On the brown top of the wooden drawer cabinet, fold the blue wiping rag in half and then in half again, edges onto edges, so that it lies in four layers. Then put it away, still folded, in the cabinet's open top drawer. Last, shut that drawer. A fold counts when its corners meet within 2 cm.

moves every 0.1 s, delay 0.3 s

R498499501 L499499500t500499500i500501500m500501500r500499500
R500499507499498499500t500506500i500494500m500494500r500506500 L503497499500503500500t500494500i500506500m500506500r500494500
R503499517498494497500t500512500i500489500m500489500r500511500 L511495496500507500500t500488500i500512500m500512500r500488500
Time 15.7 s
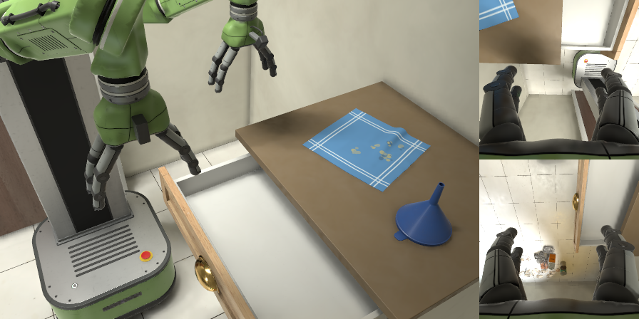C542 R463612365500600500588500547126t518426647i518574647m482574647r482426647e401569407 L501635474500600500412500453126t518574647i518426647m482426647r482574647e432600496

R508499528497490495500t500511500i500489500m500489500r500511500 L521492493500512500500t500489500i500511500m500511500r500489500
R512499537496487493500t500509499i500490499m500490499r500510499 L528490490500516500500t500491500i500511500m500511500r500489500
R514500543495484492500t500506500i500489500m500489500r500511500 L533488488500519499500t500494500i500511500m500511500r500489500
R515500546495483491500t500505500i500489500m500489500r500511500 L535487487499521499500t500495500i500511500m500511500r500489500
R515499546496483491500t500505500i500488500m500488500r500512500 L535486486499521499500t500495500i500511500m500511500r500489500
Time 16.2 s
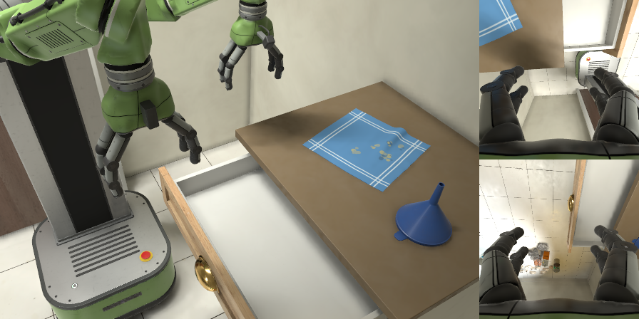C542 R468612377509600495580496560102t518441647i518559647m482559647r482441647e401576414 L511632471499600500405499470102t518559647i518441647m482441647r482559647e440597494

R515499546496483491500t500507500i500489500m500489500r500511500 L535486486500521499500t500493500i500511500m500511500r500489500
R515500546495483491500t500508500i500489500m500489500r500511500 L535486486500521499500t500492500i500511500m500511500r500489500e535480488
R515499546495483491500t500508500i500488500m500488500r500512500 L535487487499521499500t500492500i500511500m500511500r500488500e534479489
R515499546495483492500t500509500i500488500m500488500r500512500 L536487487499521499500t500491500i500510500m500510500r500490500e533480489
R515500546495483492500t500509500i500489500m500489500r500511500 L536487487499521498500t500491500i500505500m500505500r500495500e533480488
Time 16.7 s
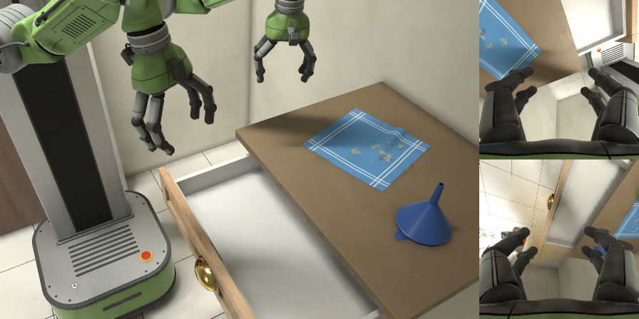C542 R476612398524597492559492580078t518450647i518543647m482543647r482457647e398589428 L528627464499600501400499503077t518550647i518457647m482457647r482543647e458588487

R516500546496483491500t500509500i500495500m500495500r500505500e499509511 L536486486500521498500t500492500i500504500m500504500r500497500e534480488
R515500545496483491500t500511500i500496500m500496500r500504500e495511520 L535487486500521499500t500499500
R515499545495483490500t500503500i500494499m500494499r500506499 L535487486499521499500t500492499i500515497m500515497r500485497
R515500545495483491500t500512497i500479494m500479494r500521494 L535487487499521499500t500497500i500501500m500501500r500499500
R515499544495483491500t500504500i500500499m500500499r500500499 L534487488499520498500t500495500r500502500
